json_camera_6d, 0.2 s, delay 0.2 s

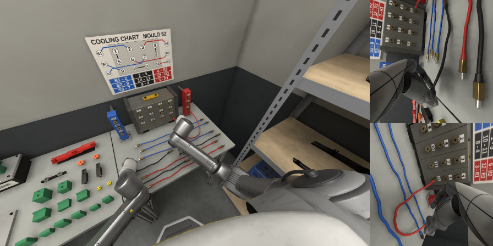R 20 19 805, 50 23 84, -64 -56 53, 11, tips 17 31 122, 18 70 124, 7 46 80, -11 44 72. L -322 264 670, -64 49 60, -9 72 -69, 0, tips 18 -40 123, 19 -62 124, 7 -49 68, -11 -46 60. Base. Camera 712, 0 -69 -73
{"right": {"position": [0.020, 0.019, 0.805], "rotation": [-0.592, 0.795, 0.134, -0.635, -0.563, 0.529], "gripper": 0.011, "thumb": [0.017, 0.031, 0.122], "index": [0.018, 0.070, 0.124], "middle": [0.007, 0.046, 0.080], "ring": [-0.011, 0.044, 0.072]}, "left": {"position": [-0.322, 0.264, 0.670], "rotation": [0.766, 0.488, 0.418, -0.086, 0.723, -0.686], "gripper": 0.000, "thumb": [0.018, -0.040, 0.123], "index": [0.019, -0.062, 0.124], "middle": [0.007, -0.049, 0.068], "ring": [-0.011, -0.046, 0.060]}, "base": [0.000, 0.000, 0.000]}

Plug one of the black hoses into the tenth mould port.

{"right": {"position": [0.020, 0.019, 0.805], "rotation": [-0.593, 0.794, 0.134, -0.635, -0.563, 0.529], "gripper": 0.011, "thumb": [0.017, 0.031, 0.122], "index": [0.018, 0.070, 0.124], "middle": [0.007, 0.047, 0.080], "ring": [-0.011, 0.043, 0.071]}, "left": {"position": [-0.326, 0.254, 0.670], "rotation": [0.729, 0.616, 0.298, -0.319, 0.691, -0.648], "gripper": 0.000, "thumb": [0.019, -0.052, 0.118], "index": [0.021, -0.050, 0.118], "middle": [0.007, -0.048, 0.068], "ring": [-0.011, -0.046, 0.060]}, "base": [0.000, 0.000, 0.000]}
